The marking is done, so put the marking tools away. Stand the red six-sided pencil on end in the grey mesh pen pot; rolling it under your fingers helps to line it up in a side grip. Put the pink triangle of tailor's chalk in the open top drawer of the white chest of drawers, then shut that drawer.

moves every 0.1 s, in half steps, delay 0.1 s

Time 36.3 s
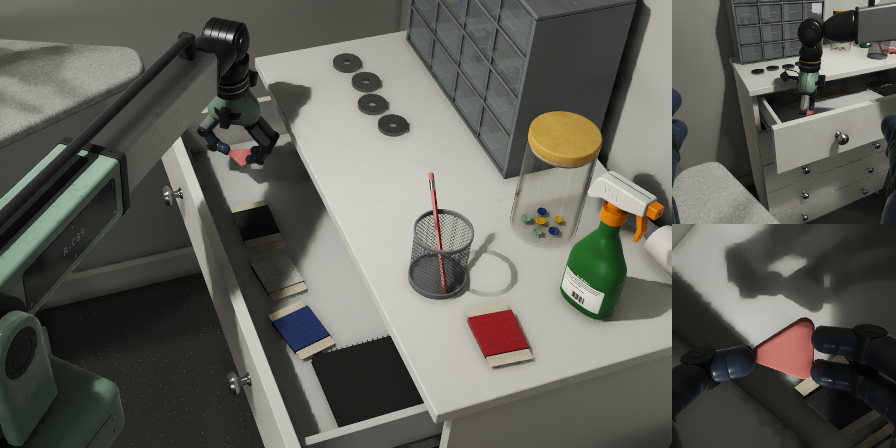C544 R468784577505600504595496469033t500474629i512524630m488524630e457720551 L365722595600507497496510401126t500575645i512426647m488426647e309715572

R500552500
R500538500
R499522498
R499514498
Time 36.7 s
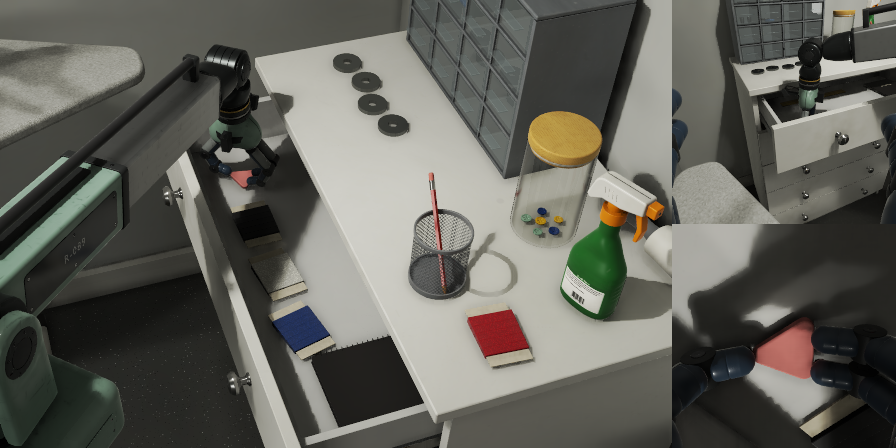C544 R468795577505600504595496469033t500474629i512524630m488524630e457729551 L365722595600507497496509401126t500575645i512426647m488426647e309715572

hold
hold
hold
R499500498
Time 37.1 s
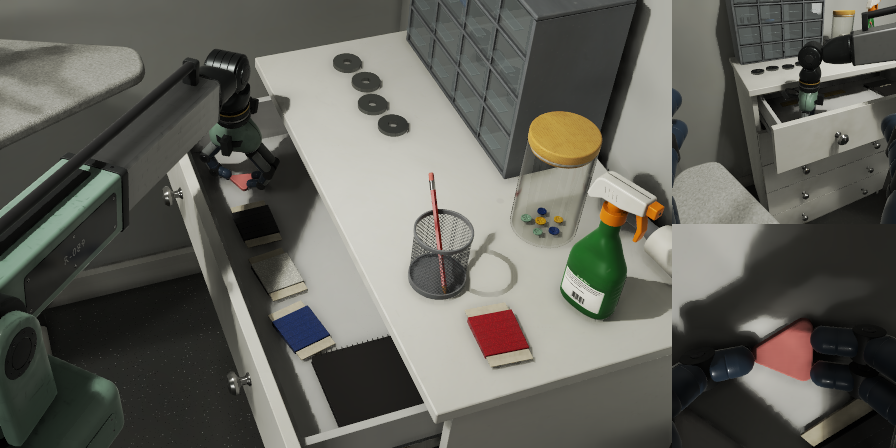C544 R468797577506600504595496469033t500473630i512523630m488523629e457731551 L365722595600507497496510401126t500575645i512426647m488426647e309715572

R499498498t500503499i500499500m500498500
Rt500501500m500499500
Rt500499500i500501500m500501500
Rt500496500i500503500m500503500
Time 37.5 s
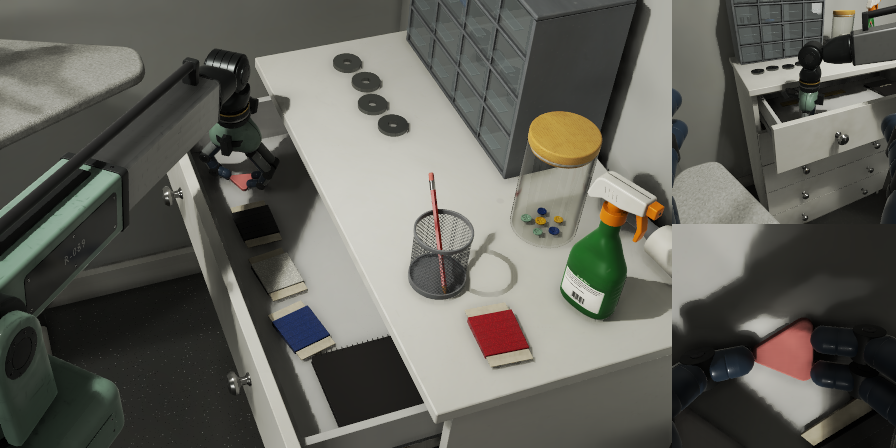C544 R468797577506600504595496469033t500473630i512523630m488523629e457731551 L365722595600507497496509401126t500575645i512426647m488426647e309715572

Rt500494500i500506500m500505500
R502498499t500494500i500507500m500507501
Rt500497500
hold
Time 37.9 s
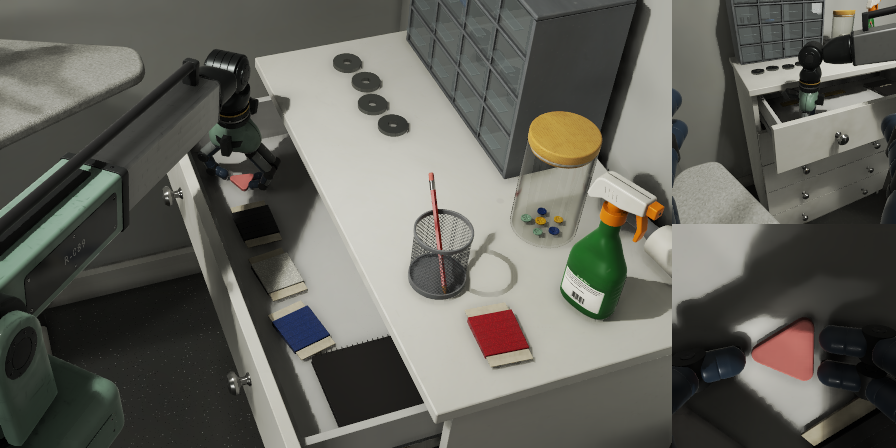C544 R468797576505600504595496469045t500467630i512530630m488530630e457731551 L365722595600507497496510401126t500575645i512426647m488426647e309715572

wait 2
R500492500
R500482500
R500462500
R500442500
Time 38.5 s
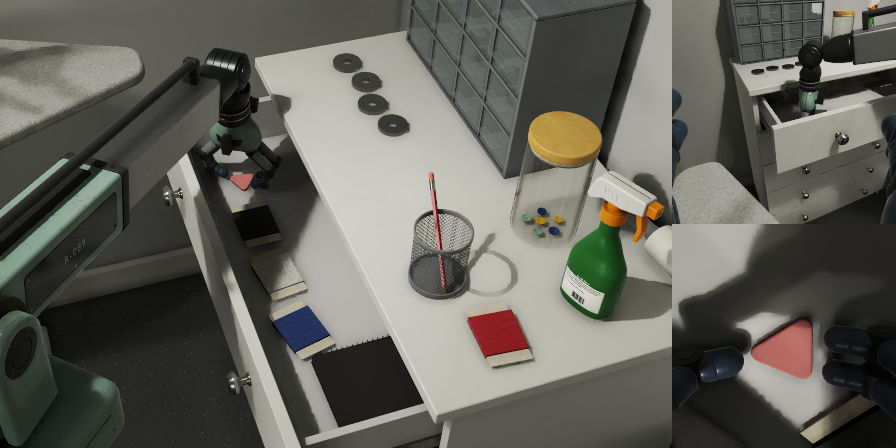C544 R468796576505600504595496469047t500467630i512531630m488531630e457730551 L365722595600507497496509401126t500575645i512426647m488426647e309715572

R500416500
R499396498
R498382496
R496378491502502499500t500503500i500497501m500498501
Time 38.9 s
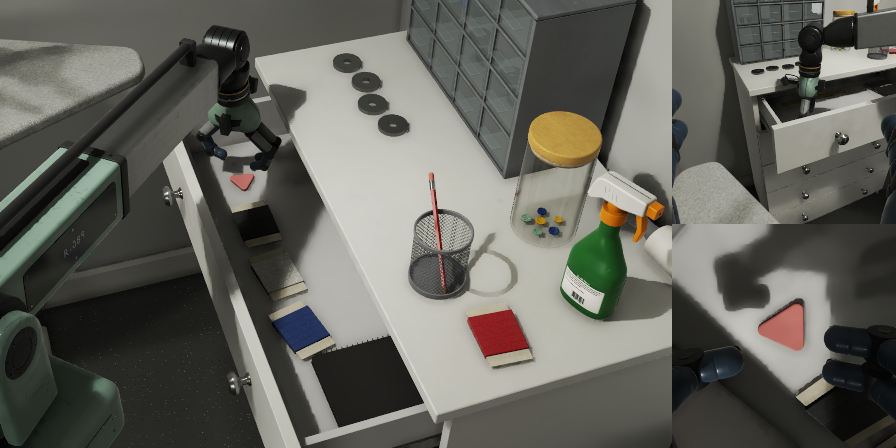C544 R468781577506600504595496469047t500467630i512531630m488531630e456715550 L365722595600507497496509401126t500575645i512426647m488426647e309715572

R489390477503506496500t500501500i500499500m500499500
R478410455505512491500t500503499i500496500m500496500
R465440428506518486500t500506500i500495500m500495500
R454464405511524481500t500512500i500489500m500490500
